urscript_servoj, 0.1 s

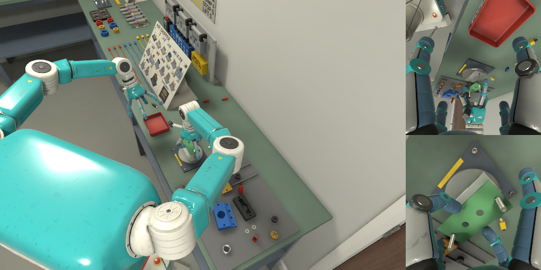R joints 72 23 -78 63 79 -76 95, 528 -99 80, 1 0 -100, 76 -65 0, 42, tips 0 -29 110, 79 0 120, 0 27 111, -79 0 120. L joints 81 37 -87 58 -57 65 61, 567 137 168, -8 -44 -90, 81 49 -32, 126, tips 0 73 123, 73 0 123, 0 -73 123, -73 0 123. Torso joints 579. Base. Camera -145 -409 1057, 59 22 -77, 39 -92 3
servoj([1.2542, 0.4032, -1.3584, 1.1057, 1.3762, -1.3306, 1.6561]) # right
rq_move(169) # right
set_thumb([0.000, -0.029, 0.110]) # right
set_index([0.079, 0.000, 0.120]) # right
set_middle([0.000, 0.027, 0.111]) # right
set_ring([-0.079, 0.000, 0.120]) # right
servoj([1.4059, 0.6480, -1.5191, 1.0068, -0.9972, 1.1420, 1.0584]) # left
rq_move(0) # left
set_thumb([0.000, 0.073, 0.123]) # left
set_index([0.073, 0.000, 0.123]) # left
set_middle([0.000, -0.073, 0.123]) # left
set_ring([-0.073, 0.000, 0.123]) # left
set_torso([0.579])
set_base([0.000, 0.000, 0.0000])

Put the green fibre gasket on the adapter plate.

servoj([1.2533, 0.3957, -1.3576, 1.0890, 1.3765, -1.3285, 1.6458]) # right
rq_move(199) # right
set_thumb([0.000, -0.026, 0.110]) # right
set_middle([0.000, 0.022, 0.109]) # right
set_base([0.000, 0.000, 0.0003])
